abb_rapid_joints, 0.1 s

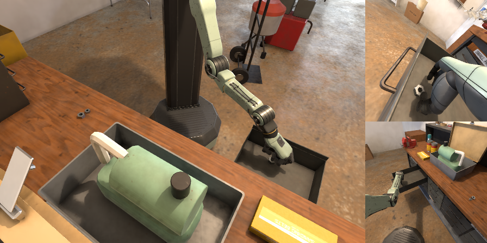R joints -17 28 63 14 -56 -22, 706 258 41, 0 0 -100, 81 59 0, 25, tips 22 26 128, 22 87 131, 8 53 90, -13 48 80. Torso joints 508. Camera 1140 -312 920, -64 16 -75, 22 98 3
MoveAbsJ [-17.4,27.8,63.2,13.6,-56.3,-22.4], vmax, fine, tool0;
g_MoveTo 24.9;
Set_thumb [22.2,25.9,128.4];
Set_index [22.3,87.3,130.8];
Set_middle [7.9,52.5,89.6];
Set_ring [-13.3,48.5,79.6];
Set_torso [508.1];

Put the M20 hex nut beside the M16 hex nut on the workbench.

MoveAbsJ [-17.4,27.8,60.7,13.9,-53.4,-23.0], vmax, fine, tool0;
g_MoveTo 25.0;
Set_thumb [22.2,25.7,128.5];
Set_index [22.3,87.4,130.8];
Set_middle [7.9,52.5,89.7];
Set_ring [-13.3,48.5,79.7];
